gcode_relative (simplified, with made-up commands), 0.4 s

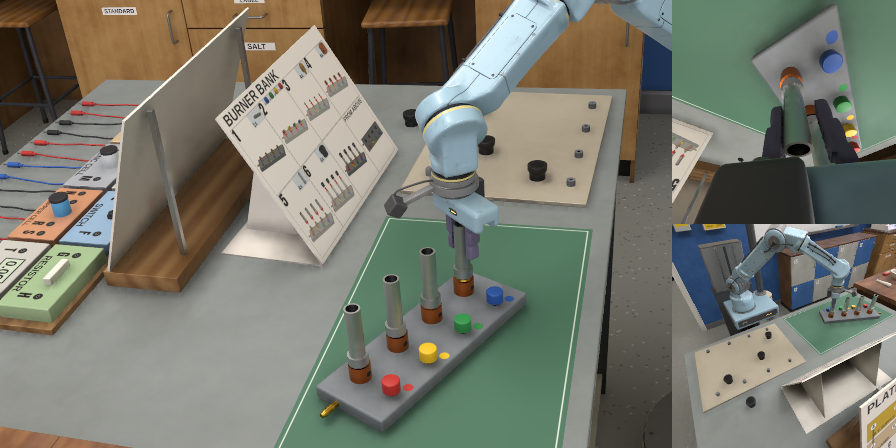R 511 390 111, 0 0 -100, -74 67 0, 31. Base. Camera 257 1522 860, 31 -80 -52, -95 -30 -11

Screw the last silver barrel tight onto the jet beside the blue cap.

G91 G1 X3.7 Y0.6 Z0.8 A0.0 B0.0 C11.9 S30.6
